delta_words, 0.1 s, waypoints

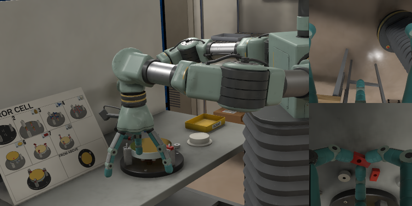R -130 626 1695, 0 100 0, 98 0 -21, 21, tips 0 -21 132, 15 8 132, -14 9 133. L -65 434 1009, 0 100 0, -2 0 100, 142, tips 0 82 147, 71 -41 147, -71 -41 147. Base. Camera 647, -2 27 96, 100 6 0

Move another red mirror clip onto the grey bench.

R left 2 down 14 ccw 1 close 15t500500501i495499497m505498497 L right 0 B500500501
